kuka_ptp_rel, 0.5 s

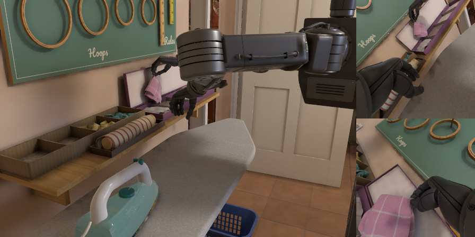R joints 69 21 -50 39 111 -31 -68, 790 -153 1135, 57 32 -76, 55 54 63, 0, tips 13 36 103, 17 48 106, 3 46 105, -11 41 103, -23 43 92. L joints 94 56 -111 130 32 -54 77, 480 133 1061, 17 -6 -98, -92 34 -18, 22, tips 12 -22 104, 18 -56 105, 3 -57 105, -11 -57 102, -23 -59 92. Torso joints 836. Base. Camera -9 1013 1366, 48 -82 -30, -86 -50 0

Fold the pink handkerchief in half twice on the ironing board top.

R: PTP_REL {A1 -3.96, A2 1.00, A3 7.78, A4 -1.17, A5 5.93, A6 -7.44, A7 -13.07}
L: GRIP(22.0)
